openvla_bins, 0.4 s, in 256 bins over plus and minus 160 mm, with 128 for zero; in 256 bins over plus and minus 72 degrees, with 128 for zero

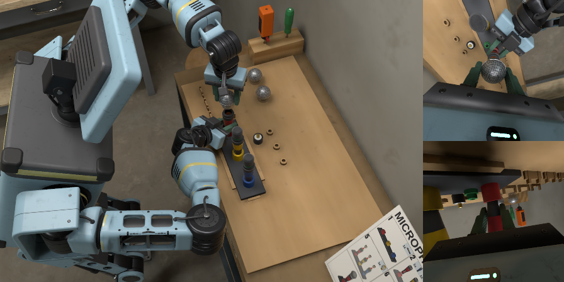R 55 -57 1502, 63 -31 71, -74 -53 42, 27. L 46 -125 1384, 7 56 83, -95 -22 22, 50. Base. Camera 1291, -6 -56 -83

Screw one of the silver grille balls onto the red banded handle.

128 128 128 128 128 128 0 130 107 132 128 128 128 93 128 128 128
